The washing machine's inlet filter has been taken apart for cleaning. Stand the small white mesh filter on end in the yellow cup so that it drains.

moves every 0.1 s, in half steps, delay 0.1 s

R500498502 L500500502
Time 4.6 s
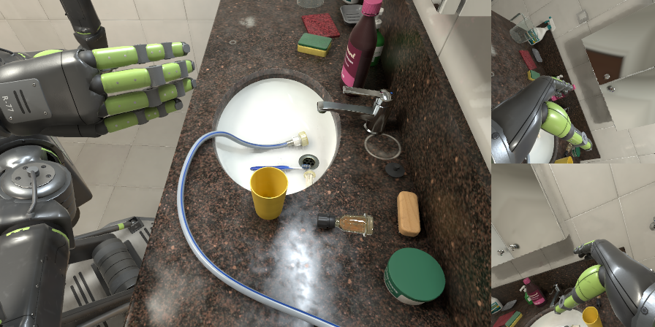C553 R466549325555535576583467455096t515488623i521606624m504606625r487607622l472604602e436591245 L436561448570483431429482432096t515512623i521394624m504394625r487393622l472396602e374640465

Rm500498500
Ri498500500m500481499r500489501l500498501
Ri496500500m500456485r500458494l502476507
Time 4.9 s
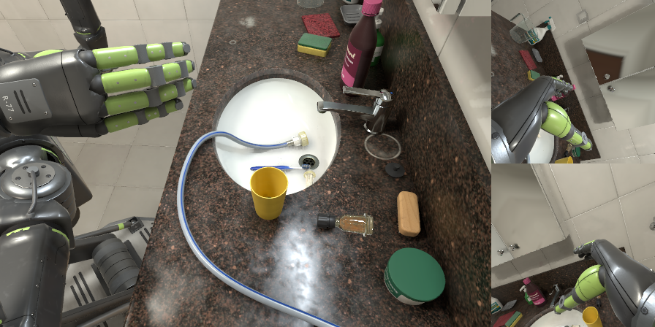C553 R466549325555535576583467455096t515488623i521606624m504605625r487606622l472604602e436591245 L436561448570483431429482432096t515512623i521394624m504394625r487393622l472396602e374640465

Ri495500500m502444462r502436467l506446496
Rm502458456r503448447l507438468
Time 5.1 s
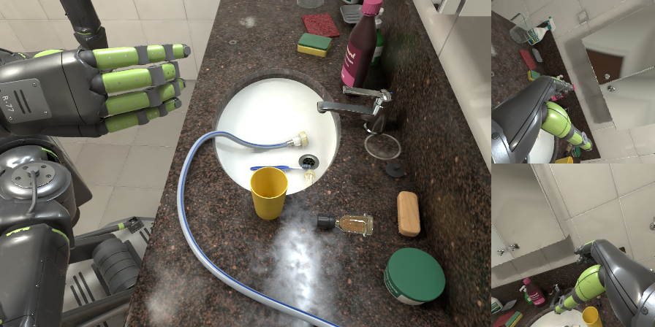C553 R466549325555535576583467455087t515488623i518605624m504573618r487579620l473590608e436591245 L436561448570483431429482432096t515512623i521394624m504394625r487393622l472396602e374640465

Ri498500500m502481468r502475456l504461454
Rl502488462
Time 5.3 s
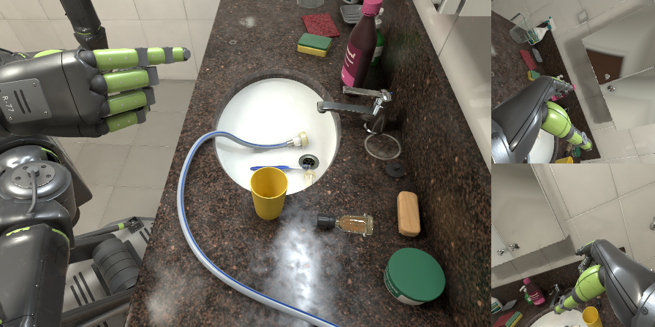C553 R466549325555535576583467455072t515488623i516604624m506545586r490540581l478542587e436591245 L436561448570483431429482432096t515512623i521394624m504394625r487393622l472396602e374640465

Rm500499494l500500484
Rt500501500i499499500m500500495r500501495l501501494
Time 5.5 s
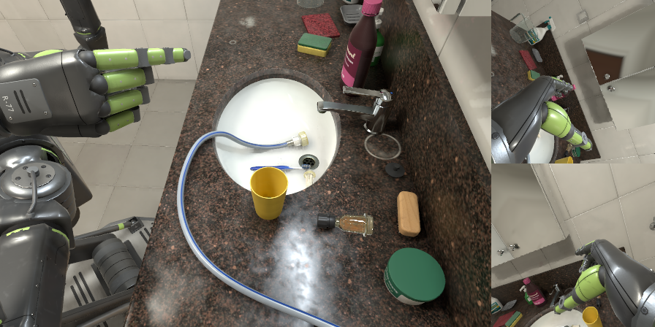C553 R466549325555535576583467455072t515488623i516605624m506543579r490539571l478539563e436591245 L436561448570483431429482432096t515512623i521394624m504394625r487393622l472396602e374640465

R517506509496498504500t500511501i499489501
R545518520491492509500t500514501
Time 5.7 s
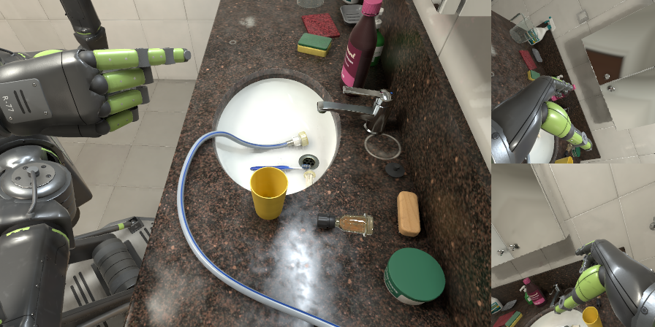C553 R466550325555536576583467455070t515489623i515604624m506543575r490540568l479539560e436591245 L436561448570483431429482432096t515512623i521394624m504394625r487393622l472396602e374640465

R570530528489488517500t500515501i500485501
R586542533484486521500t500513500i501487500
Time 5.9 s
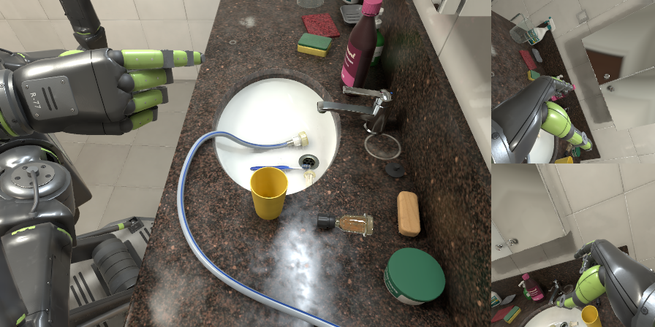C553 R472552327550541576586469460055t515499624i515595625m506543574r490540567l479539559e440592247 L435561448570483431429482432096t515512623i521394624m504394625r487393622l472396602e374640465

R589552535482484523500t499513500i500487500e569532536
R583558535480484524500t500513500i500488500e550526528
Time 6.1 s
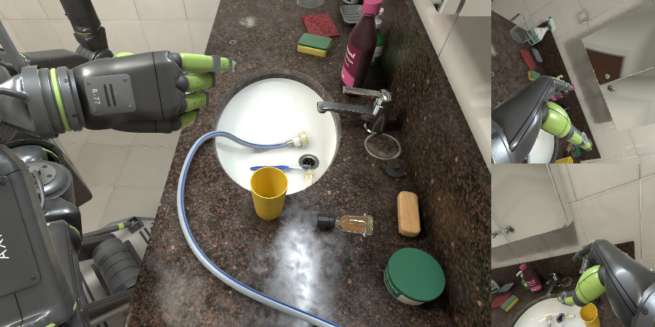C553 R482558331541550576591475467043t515507624i515585625m506543574r490540567l479539559e448595250 L436561448570483431429482432096t515512623i521394624m504394625r487393622l472396602e374640465

R573564536478484524500t500512500i500488500e531514519
R563570535476486522500t500510500i500489500e528512520
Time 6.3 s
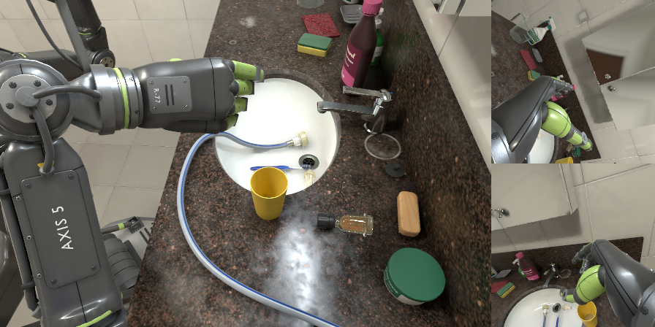C553 R491566335531560574595482475032t515515624i515579625m506543574r490540567l479539559e454598254 L436561448570483431429482432096t515512623i521394624m504394625r487393622l472396602e374640465

R551574536474486520500t500507500i500495500
R541578539474486520500t500502500i500497500
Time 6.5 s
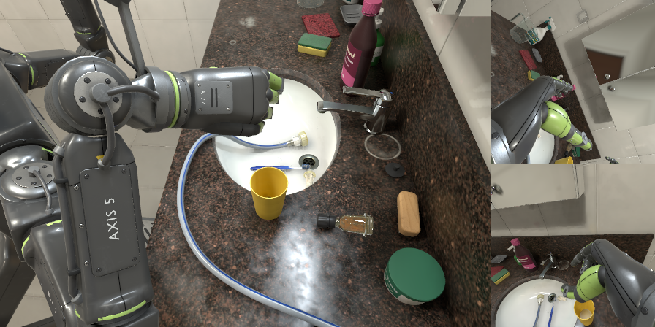C553 R497574339521569569598488483022t515521624i515572625m506543574r490540567l479539559e457599256 L436561448570483431429482432096t515512623i521394624m504394625r487393622l472396602e374640465

R533580541472488520500t500499500i500499500
R523580542468490518500t501507498i501491498m500500499r500500498l500500499
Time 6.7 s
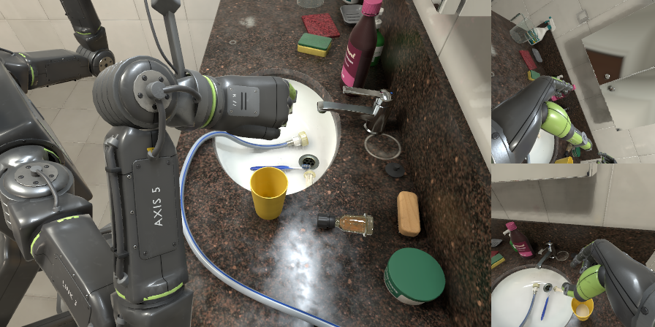C553 R501584343511577563599494489020t515522624i515571625m506543574r490540567l479539559e463602261 L436561448570483431429482432096t515512623i521394624m504394625r487393622l472396602e374640465

R512580545467492515500t500501500i500498500m500500501r500500499l500499500
R504578545467492513500t501510498i501491498m500500499r500500498l500500499e538512553 L496498502
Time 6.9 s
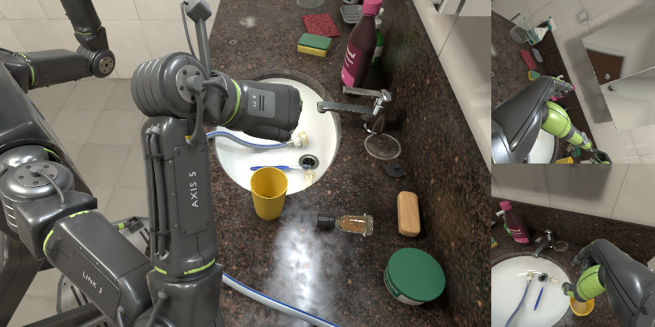C553 R503593347504585553600500493016t515525624i516567625m506543573r490540566l479539559e470607268 L436561448570483431429481432096t515512623i521394624m504394625r487393622l472396602e374640465

R500576546465492511500t500498501i500502501m500500501r500500501l500500501e529500540
R496574546465494509500i499503501e527488542
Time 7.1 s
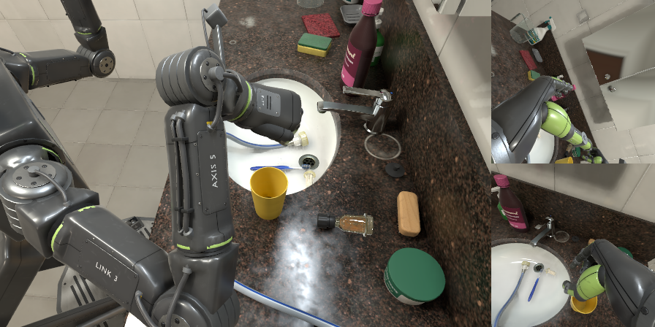C553 R504603352497591541600504497011t516528623i516565624m506543573r490540565l479539559e474609274 L436561448570483431429481432096t515512623i521394624m504394625r487393622l472396602e374640465

R494572548465496507500e528488548
R492572550465496507500e530486557
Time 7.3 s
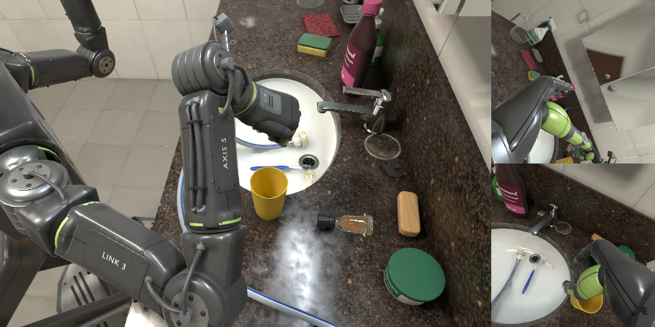C553 R503611357494596529600507498016t515525624i516568625m506543574r490540566l479539559e477608279 L436561448570483431429481432096t515512623i521394624m504394625r487393622l472396602e374640465

R490570549463496507500e529484561
R490564547466496503500e525482562 Le498500500
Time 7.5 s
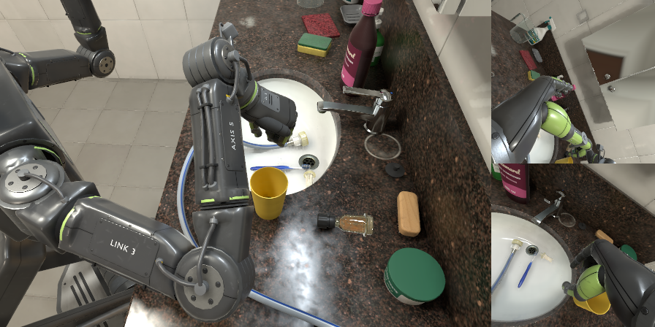C553 R502620362490598515599510498017t515524624i515569626m506543574r490540566l478539560e480606285 L436561448570483431429481432096t515512623i521394624m504394625r487393622l472396602e374640465

R492562548466496501500e521482568
R492562546466498501500e520482572 Le498500502
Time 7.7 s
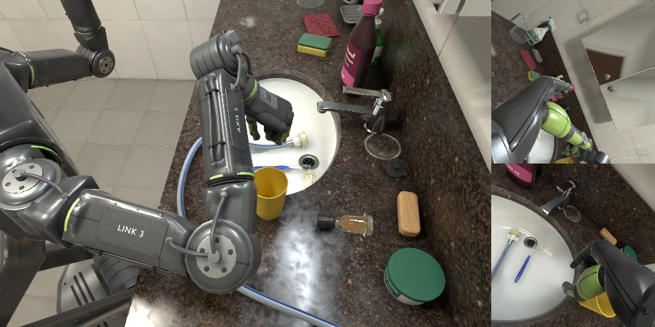C553 R502627366489599501599511499018t515524624i515569626m506543574r490540566l478539560e483604292 L436561449570483431429482432096t515512623i521394624m504394625r487393622l472396602e374640465

R492562548466498501500e516476578
R494564548464496501500e513480589
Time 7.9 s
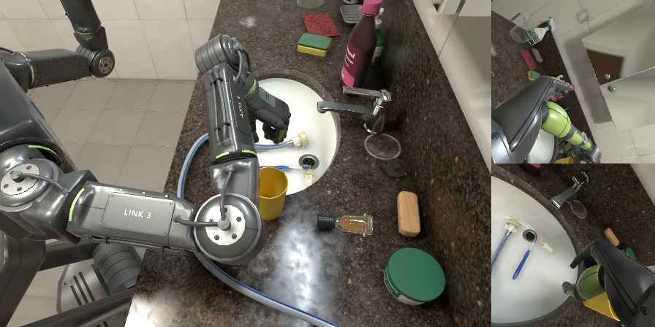C553 R501634371489599488599511498018t515524624i515569626m506543574r490540566l478539560e486602300 L436561448570483431429482432096t515512623i521394624m504394625r487393622l472396602e373640465

R498562548464496501500e508482597
R500564548464498499500e502480598
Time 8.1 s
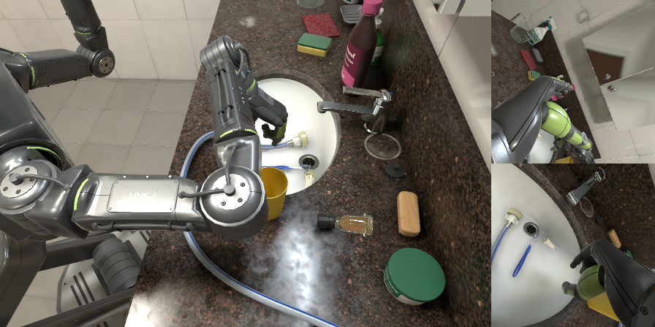C553 R501641376489596474599511498018t515524624i515569626m506543574r490540566l478539560e487600310 L436560448570483431429482432096t515512623i521394624m504394625r487393622l472396602e374640465

R506566545464498497500e494482602
R511564543464496497500e485484605
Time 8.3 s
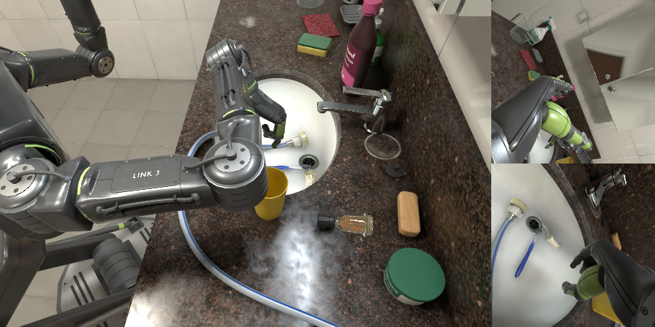C553 R501648380489591460599510497018t515524624i515569626m506543574r490540566l478539560e487598321 L436561449570483431429481432096t515512623i521394624m504394625r487393622l472396602e373640465

R519564542464496499500e477492609
R529566538464496497500e471510610
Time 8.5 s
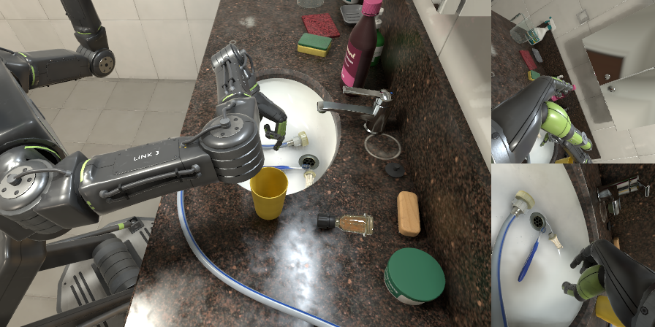C553 R503655385491584447600509497018t515524624i515569626m506543574r490540566l478539560e486596332 L436561449570483431429481432096t515512623i521394624m504394625r487393622l472396602e374640465

R542568529466494495500e470536596
R551566520472494496500e472556576
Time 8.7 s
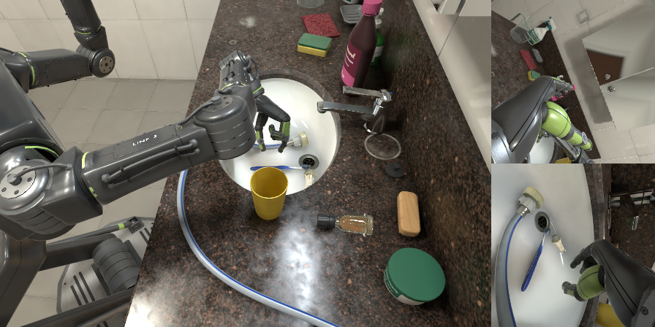C553 R507662388492576436600507497018t515524624i515569626m506543574r490540566l478539560e482597345 L436561449570483431429481432096t515512623i521394624m504394625r487393622l472396602e374640465

R550558508480494498500e476554554
R542542499488494499500e483542535
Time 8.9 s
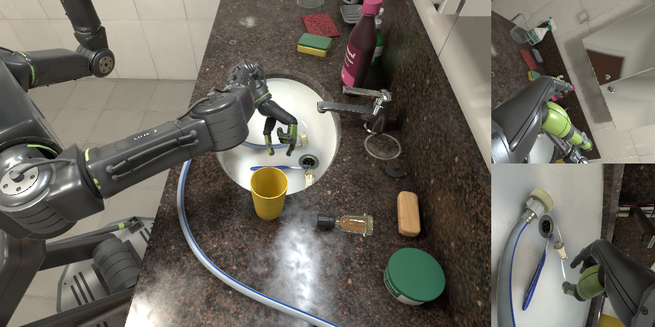C553 R513669390494569428600506498018t515524624i515569626m506543574r490540566l478539560e479602354 L436561449570483431429481432096t515512623i521394624m504394625r487393622l472396602e373640465

R526526496494496500500e491532513
R510510497
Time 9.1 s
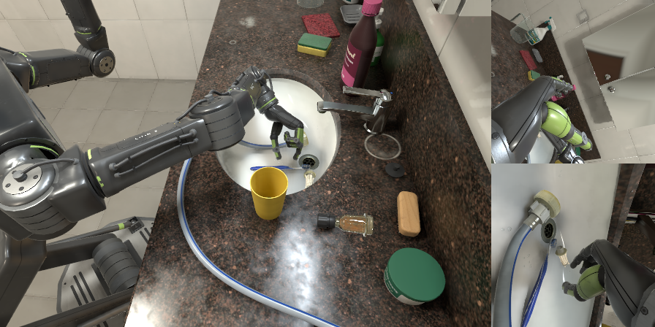C553 R518673390495566425600506499018t515524624i515569626m506543574r490540566l478539560e477607358 L436561449570483431429481432096t515512623i521394624m504394625r487393622l472396602e374640465

hold
hold
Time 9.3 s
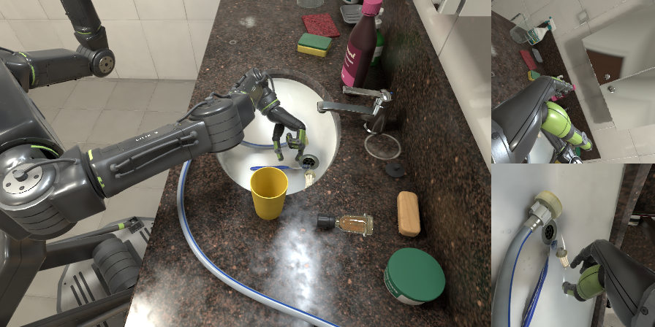C553 R519673390496566425600506500018t515524624i515569626m506543574r490540566l478539560e477609358 L436561449570483431429482432096t515512623i521394624m504394625r487393622l472396602e374640465

hold
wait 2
R498496496
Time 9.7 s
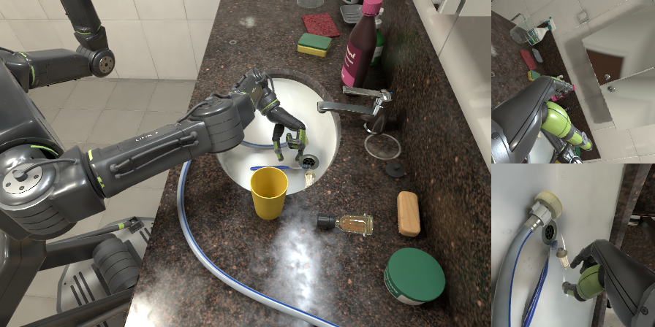C553 R519674390496566425600506500018t515524624i515569626m506543574r490540566l478539560e477609358 L436561449570483431429482432096t515512623i521394624m504394625r487393622l472396602e373640465

hold
R498498498
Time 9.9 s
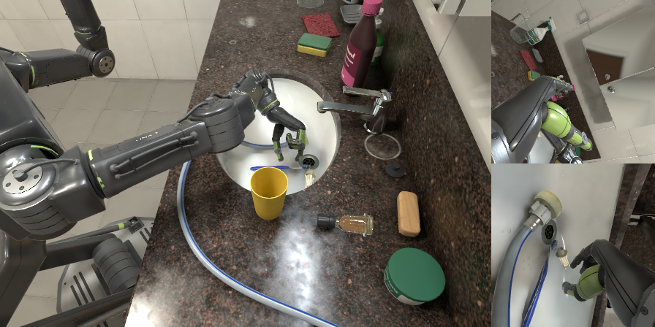C553 R519673390496566425600506500018t515524624i515569626m506543574r490540566l478539560e477609358 L436561449570483431429482432096t515512623i521394624m504394625r487393622l472396602e373640465

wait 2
R524512496506506495500
R553526490513512489500
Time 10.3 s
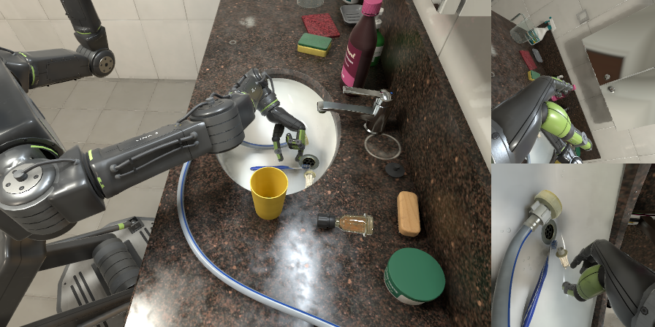C553 R518673390496566425600506500018t515524624i515569626m506543574r490540566l478539560e477609358 L436561449570483431429482432096t515512623i521394624m504394625r487393622l472396602e373640465

R566532481517518485500
R566532475517520483500
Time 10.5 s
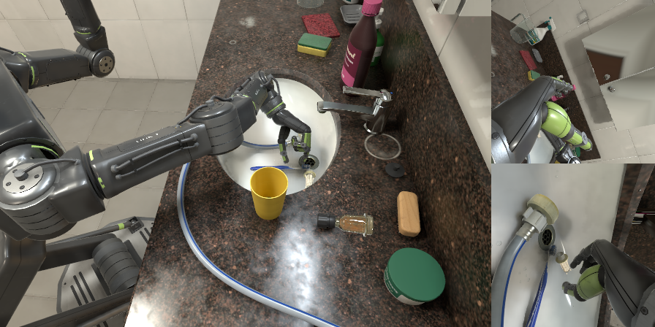C553 R524677389495570429600502495018t515524624i515569626m506543574r490540566l478539560e476612358 L436561449570483431429482432096t515512623i521394624m504394625r487393622l472396602e373640465

R548538476513516487500
R523540484507508491500
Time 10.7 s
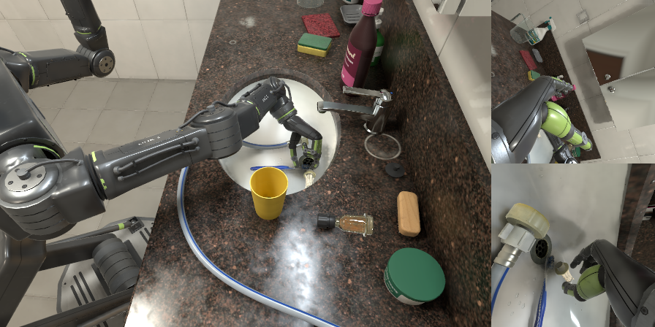C553 R532680387494575434599497487018t515524624i515569626m506543574r490540566l478539560e475616359 L436561449570483431429481432096t515512623i521394624m504394625r487393622l472396602e373640465

R509530493502504494500
R502518496
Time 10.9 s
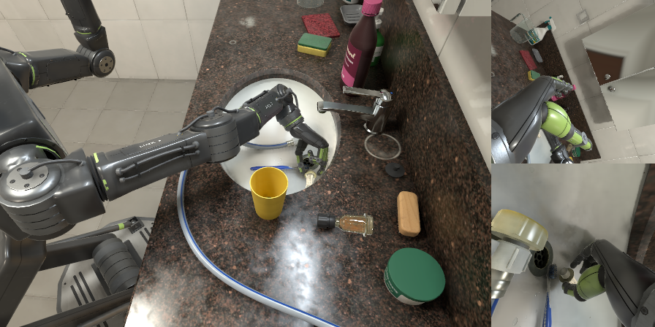C553 R535685385494577436598494484018t515524624i515569626m506543574r490540566l478539560e474620360 L436561449570483431429481432096t515512623i521394624m504394625r487393622l472396602e373640465

R500508498
Ri500503500
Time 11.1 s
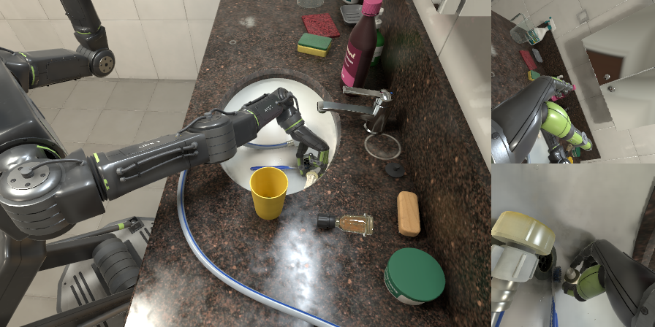C553 R535687385494577436598493483017t515524624i515568625m506543574r490540566l478539560e472622361 L436561449570483431429482432096t515512623i521394624m504394625r487393622l472396602e373640465

hold
Ri501504500
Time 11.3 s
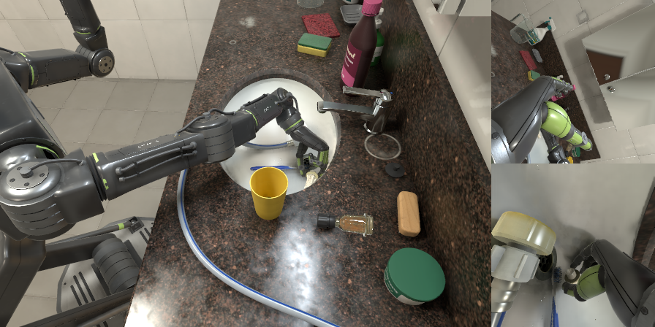C553 R535687385495577436598492483017t515524624i515568625m506543574r490540566l478539560e472622362 L435561449570483431429482432096t515512623i521394624m504394625r487393622l472396602e373640465

Rt500506500i501498501
R500504498
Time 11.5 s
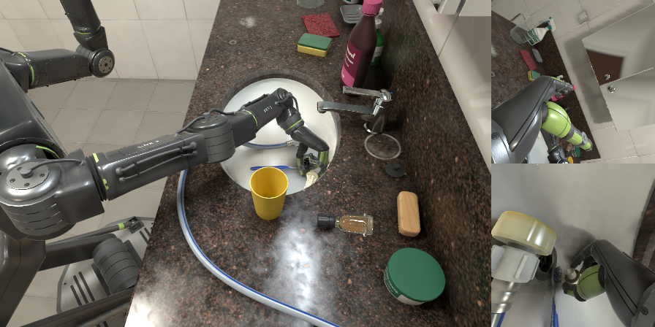C553 R535687385495577436598492483017t515524624i515567625m506543574r490540566l478539560e472622362 L435561449570483431429482432096t515512623i521394624m504394625r487393622l472396602e373640465

R502502496i500497501
Rt500501500i501500500
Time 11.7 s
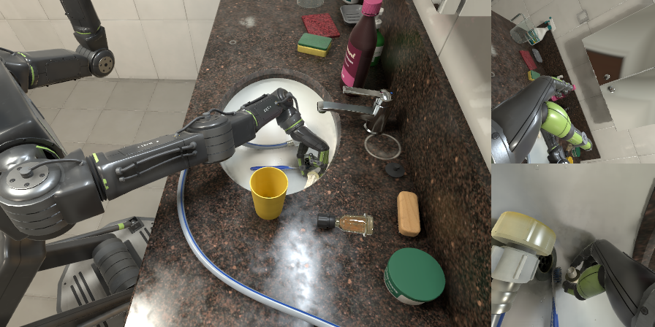C553 R535687385495577436598492483013t515527625i515566625m506543574r490540566l478539560e472622362 L435561449570483431429482432096t515512623i521394624m504394625r487393622l472396602e373640465

R500504496t500505499i501496499m500500499r500500499l500500499
Rt500510497i501493498m500500497r500500497l500500497
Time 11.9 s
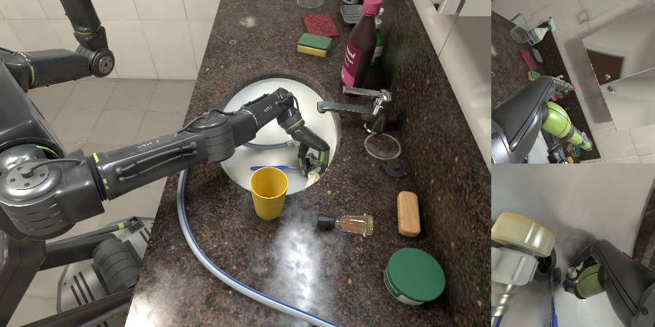C553 R536687385495577436598492483012t515527625i515565625m506543574r490540566l478539560e472622362 L436561449570483431429481432096t515512623i521394624m504394625r487393622l472396602e373640465

R498502498t501513496i502490497l501500497
R496496498m500500497r500500497
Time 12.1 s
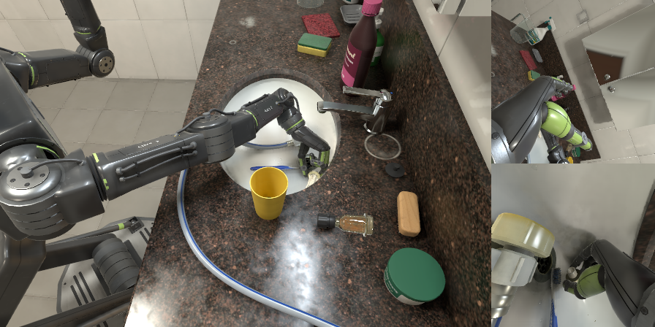C553 R536687385495577436598492483011t515528624i515565625m506543573r490540565l478539559e472622362 L436561449570483431429482432096t515512623i521394624m504394625r487393622l472396602e373640465

R496482498t500505499i501494499m500500497r500500497l501501498
R490468499504498500500t500501500i500498500m500500497l501501498
